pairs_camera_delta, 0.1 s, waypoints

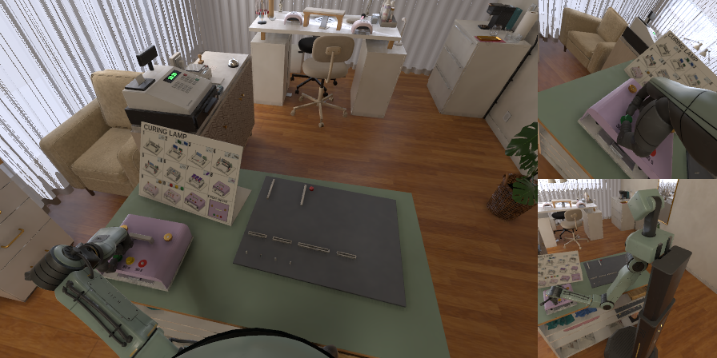R -449 235 781, 1 65 76, -6 -76 65, 5, tips 23 38 128, 24 70 130, 8 54 76, -13 52 67. Base. Camera 816, 0 -70 -72

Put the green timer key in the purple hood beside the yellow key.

position x=+0 y=+1 z=+1 rotation rx=-0.1 ry=+0.0 rz=-0.1 grip=-1 thumb thumb_x=-1 thumb_y=-1 thumb_z=+0 middle middle_x=+0 middle_y=+0 middle_z=+0 ring ring_x=+0 ring_y=+0 ring_z=+0 | base forward=+0 left=+0 turn_left=+0.0
